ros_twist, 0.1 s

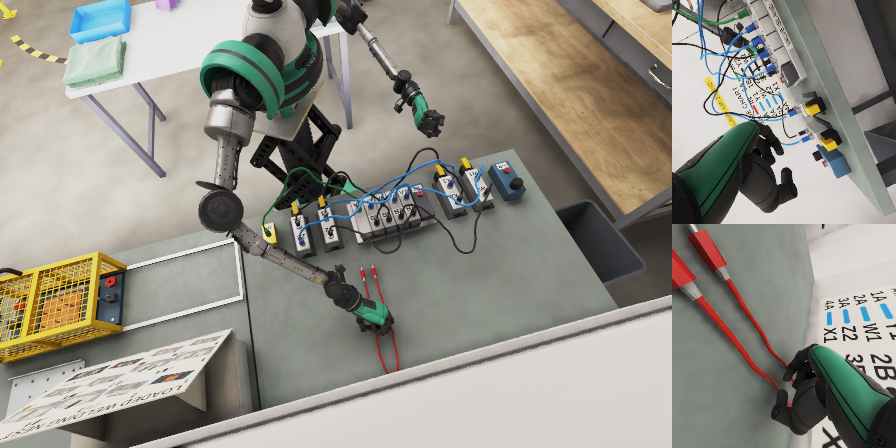R 475 -571 15, 23 -52 -82, 91 41 0, 5, tips 18 32 106, 18 61 108, 6 43 74, -10 40 66, -21 39 59. L 498 125 129, 97 -4 -24, 4 100 0, 10, tips 18 -29 107, 17 -65 108, 6 -44 74, -10 -40 66, -21 -39 59. Base. Camera 501 -715 992, -24 40 -89, 93 35 -9

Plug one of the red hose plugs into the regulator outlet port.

right_twist: {linear: {x: 0.009, y: -0.003, z: -0.021}, angular: {x: 0.00, y: 0.00, z: 0.00}}
right_gripper: {position: 0.005}
right_thumb: {thumb_x: 0.000, thumb_y: 0.013, thumb_z: -0.019}
right_index: {index_x: -0.003, index_y: -0.017, index_z: -0.014}
right_middle: {middle_x: 0.000, middle_y: 0.000, middle_z: 0.000}
right_ring: {ring_x: 0.000, ring_y: 0.000, ring_z: 0.000}
right_little: {little_x: 0.000, little_y: 0.000, little_z: 0.000}
left_twist: {linear: {x: 0.000, y: 0.000, z: 0.000}, angular: {x: 0.00, y: 0.00, z: 0.00}}
left_gripper: {position: 0.009}
left_thumb: {thumb_x: 0.000, thumb_y: 0.000, thumb_z: 0.000}
left_index: {index_x: 0.000, index_y: 0.000, index_z: 0.000}
left_middle: {middle_x: 0.000, middle_y: 0.000, middle_z: 0.000}
left_ring: {ring_x: 0.000, ring_y: 0.000, ring_z: 0.000}
left_little: {little_x: 0.000, little_y: 0.000, little_z: 0.000}
cmd_vel: {linear: {x: 0.000, y: 0.000}, angular: {z: 0.00}}
